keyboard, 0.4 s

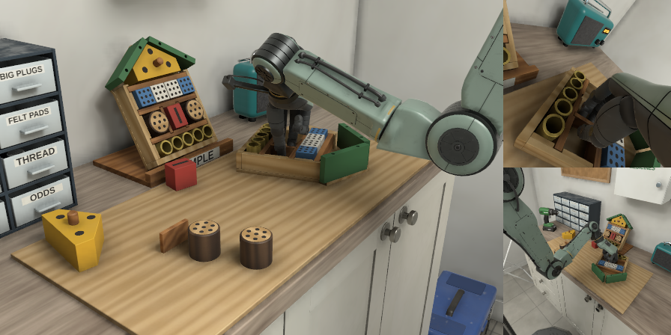R 69 422 1068, 1 100 5, 34 -5 94, 9, tips 19 42 149, 31 69 150, 8 70 150, -13 52 68. Base. Camera 469, 0 40 92, 100 0 0

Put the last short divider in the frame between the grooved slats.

> z7 thumb 1 -2 0 index 0 1 0 ring 0 -2 6
